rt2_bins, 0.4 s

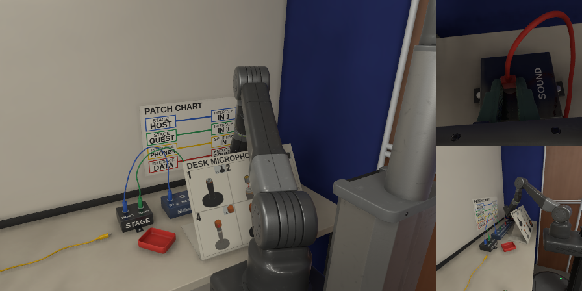R 606 -395 65, 1 -69 -72, -100 0 -1, 16. Base. Camera -358 388 631, 83 -45 -34, -48 -88 1

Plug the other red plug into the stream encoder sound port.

0 128 128 128 128 128 128 172 128 128 128
